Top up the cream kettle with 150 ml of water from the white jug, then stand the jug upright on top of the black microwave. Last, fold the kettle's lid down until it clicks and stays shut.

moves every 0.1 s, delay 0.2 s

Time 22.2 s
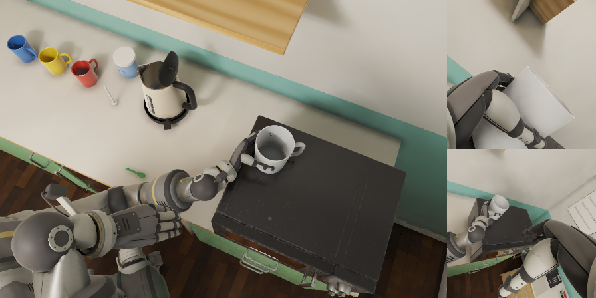C569 R466655274500600501593499536081t513490603i518589604m503589605r489590602l476588586e461648195 L530722332600499501501502400080t514514602i517407602m503409605r489410602l476414587e418761306

Lt499500500i500499499m500499499r500499499l500498499
Lt499503499i500495497m500495497r500495497l499494496
Lt499509495i500489493m500492495r500492495l500489492
Lt501511493i500486491m500490493r500490494l500488491
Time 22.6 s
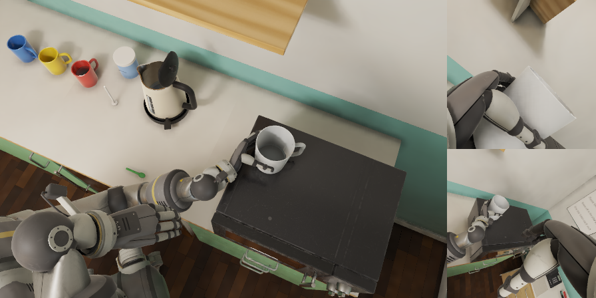C569 R466655274500600501593499536081t513490603i518589604m503589605r489590602l476588586e461648195 L530723332600499500501502400080t513515602i517406600m503407604r489408601l476414587e418761306

Lt499507495i500490493m500494496r500492495
Lt499502498i500496497m500497498
Lt499499500l499497498
Lt500499500i500501501
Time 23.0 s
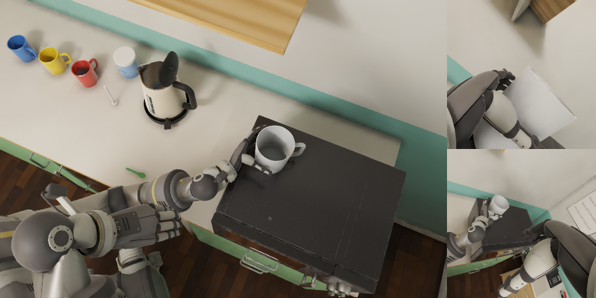C569 R466655274500600501593499536081t513490603i518589604m503589605r489590602l476588586e461648195 L530723332600499501501502400080t513524596i517393592m503398598r489398595l477402578e418761306

Li500502502l500499499
L498500500i500503503
L495500500
L491499500i500503502
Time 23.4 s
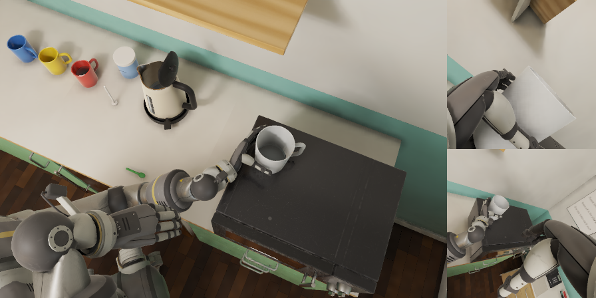C569 R466655274500600501593499536081t513490603i518589604m503589605r489590602l476588586e461648195 L529723332600499500500502400080t513523596i517395594m503398598r489397594l476402578e418761306

L485499500i500503502
L477498500
L470496499e479510510
L469495499e478508512
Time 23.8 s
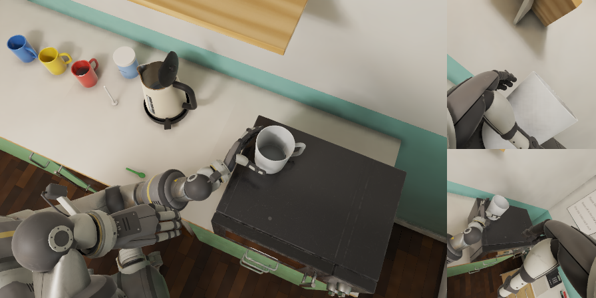C569 R466655274500600501593499536081t513490603i518589604m503589605r489590602l476588586e461648195 L523722332600499501501502400080t513523596i517398596m503398598r489397594l476401577e414764308

L471495501
L477495501
L484497500
L491499500
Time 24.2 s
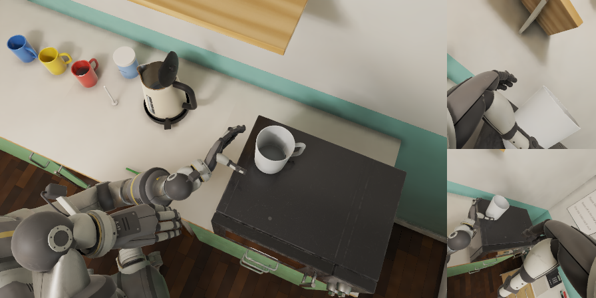C569 R466655274500600501593499536081t513490603i518589604m503589605r489590602l476588586e461648195 L511720332600499501501502400080t513523596i517398597m503398598r489397594l476401577e405767312

hold
hold
hold
L498500503501500502500t500497502i500504502m500504502r500503502l500503503
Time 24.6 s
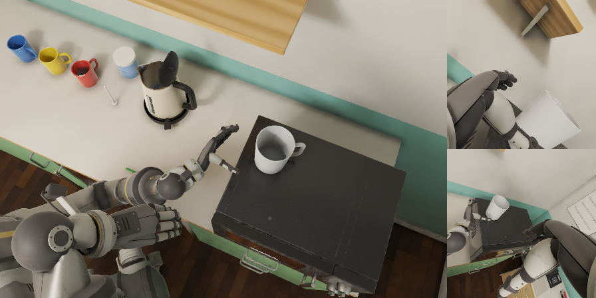C569 R466655274500600501593499536081t513490603i518589604m503589605r489590602l476588586e461648195 L508720332600499501501502400080t513523596i517398597m503398598r489397594l476401577e403768312

L496501507502500504500t500493504i500508505m500507505r500507505l500506505
L492502512504500507500t500490505i500510506m500510506r500510506l500509507
L489503517506501510500t500490505i500511506m500511505r500511506l500509507
L486503522508501513500t500493504i500511504m500511503r500511503l500509506e481485530
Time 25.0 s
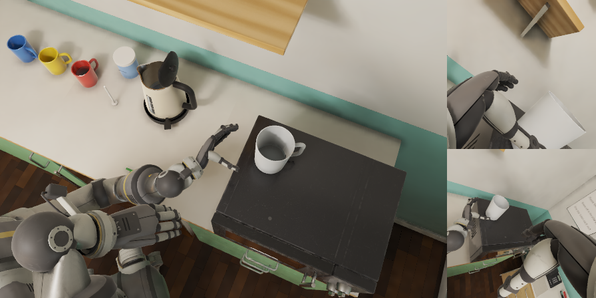C569 R466655274500600501593499536081t513490603i518589604m503589605r489590602l476588586e461648195 L506720335600505501500505400080t513517599i517405601m503404602r489404599l476407582e401767315

L483502524509501515500t500496503i500511503m500511502r500511502l500509505e479481533
L483502525510501516500t500497501i500508501m500510500r500511500l500509504e478480530
L483504526510500516500t500495501i500508500m500510500r500511500l500509504e478479527
L483504526510500516500t500492501i500508500m500510500r500511500l500507503
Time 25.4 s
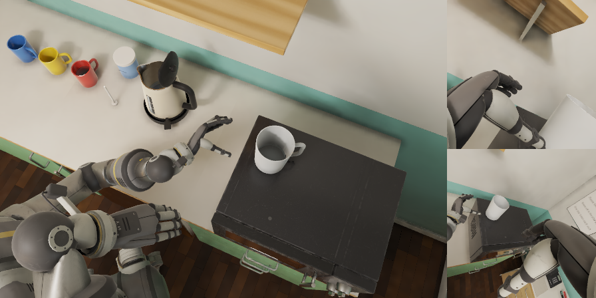C569 R466655274500600501593499536081t513490603i518589604m503589605r489590602l476588586e461648195 L499722345597526501496518402079t513510603i517418605m503418605r489418602l477419589e393760328

L483504526509501516500t500490501i500510500m500511500r500510500l500508502
L484504526509501516500t500489500i500510500m500511500r500511500l500510501
L484504526510500516500t500489500i500511500m500511500r500511500l500511500
L484505526510500516500t500489500i500511500m500511500r500511500l500509499
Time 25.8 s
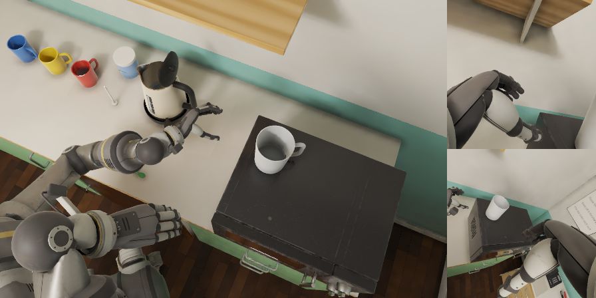C569 R466655274500600501593499536081t513490603i518589604m503589605r489590602l476588586e461648195 L491724357588548506490530405056t513499605i517430605m503431605r489431602l477430592e384751338

L484505526509501516500t500489500i500511500m500511500r500511500l500509499
L485505526509501516500t500488500i500511500m500511500r500511500l500509500e484477515
L485504526510500516500t500489500i500505500m500505500r500505500l500505500
L484504525510500517500t500489500i500505500m500504500r500504500l500505500
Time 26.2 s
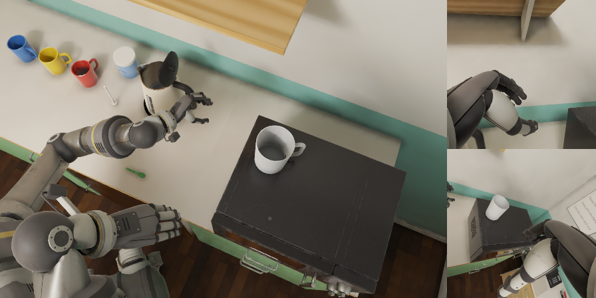C569 R466655274500600501593499536081t513490603i518589604m503589605r489590602l476588586e461648195 L484727368574566513481540410029t513486604i517443605m503445605r489445602l477442592e376742344

L484504525509501516500t500494500i500501500m500501500
L484505524509501516500t500496499i500505499m500504499
L484505524510500516500t500499500i501502500m500501500
L483506523510500516500t500497500
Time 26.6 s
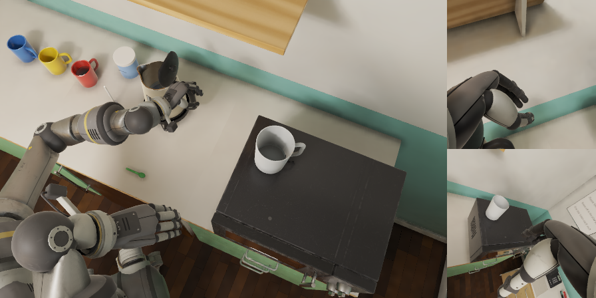C569 R466655274500600501593499536081t513490603i518589604m503589605r489590602l476588586e461648195 L476729380556579523470546417015t513476604i517448605m503449605r489449602l477447592e371734348

L482506523509501515500t500496499i500501500m500501500
L480505522507501512500t501487497i499506498m500503499
L477505521505500509500t500498500i499500500m500499500
L474505519503500505500t500497500i500502500m500501500
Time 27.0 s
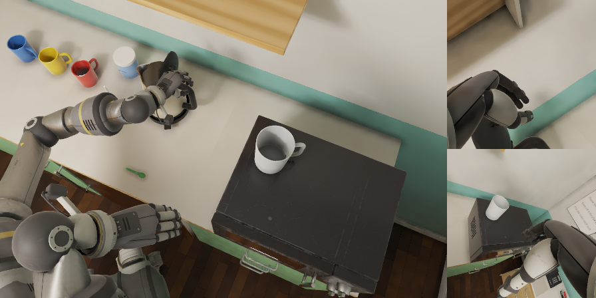C569 R466655274500600501593499536081t513490603i518589604m503589605r489590602l476588586e461648195 L466731391537586535458549424004t513468603i517452604m503451605r489449602l477447592e366729350

L470505517t499505502i501497501m500498501
L467506515501500501500
L467506515m500499500
L469510515t500501500i500499500
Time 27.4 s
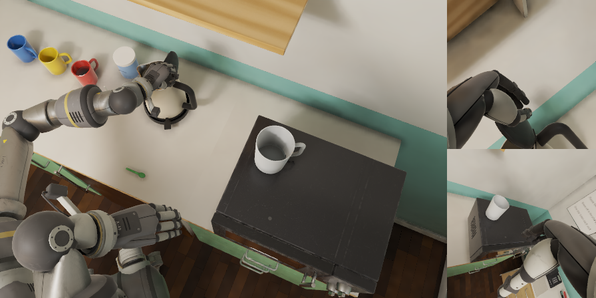C569 R466655274500600501593499536081t513490603i518589604m503589605r489590602l476588586e461648195 L453733398534586537456550425009t512472605i518450605m503450605r489449602l477447592e353719350

L470514514499500500500
L471518513e483458494
L473521512
L478523510
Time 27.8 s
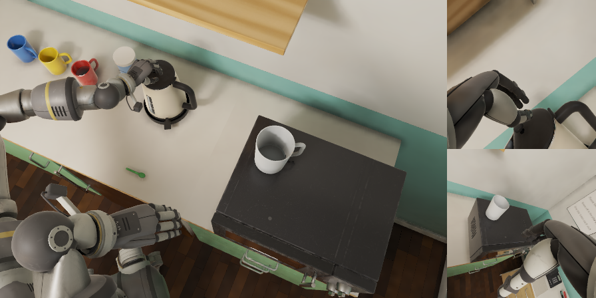C569 R466655274500600501593499536081t513490603i518589604m503589605r489590602l476588586e461648195 L441739404534587537456549425010t512472604i518449605m503450605r489449602l477447592e342700348

L483523508
L489519506
L494513504
L497508501
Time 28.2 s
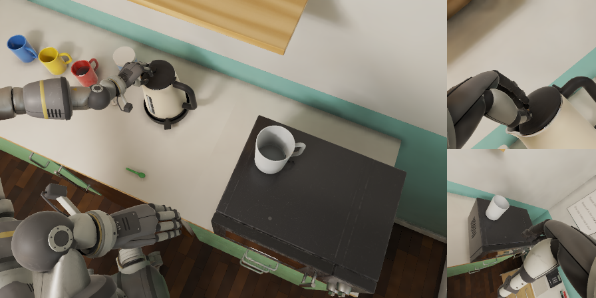C569 R466655274500600501593499536081t513490603i518589604m503589605r489590602l476588586e461648195 L434748407534587536456549425010t512472604i518449605m503450605r489449602l477447592e340696347

L499504500
hold
hold
L500498499t499505501i500498500m500498500r500498500l500498500
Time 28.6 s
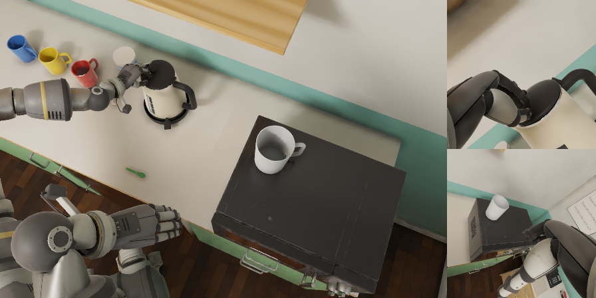C569 R466655273500600501593499536081t513490603i518589604m503589605r489590602l476588586e461648195 L433750407534587537456549425008t513470604i518449605m503450605r489449602l477447592e340696347

L499492498t499510501i500494500m500494500r500494500l500495500
L498483495t500514500i500491500m500491500r500491500l500492500
L497476491t500511500i500489500m500489500r500491500l500490500
L496471485t500510500i500489500m500489500r500490500l500489500
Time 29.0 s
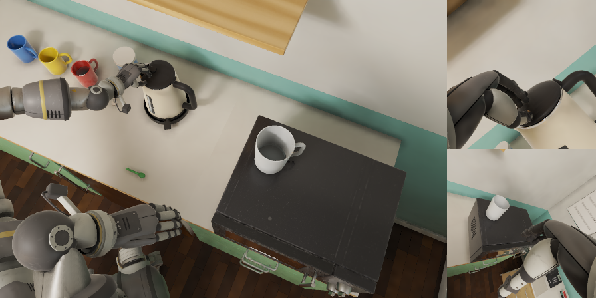C569 R466655274500600501593499536081t513490603i518589604m503589605r489590602l476588586e461648195 L432746406534587536456549425022t512479605i518444605m503444605r489444602l477442592e339693346

L494467480t500509500i500489500m500489500r500489500l500490500
L493468475t500510500i500489500m500489500r500488500l500491500
L492471472t500511500i500489500m500489500r500488500l501492499
L493477473t500512500i500489500m500489500r500488500l501492498
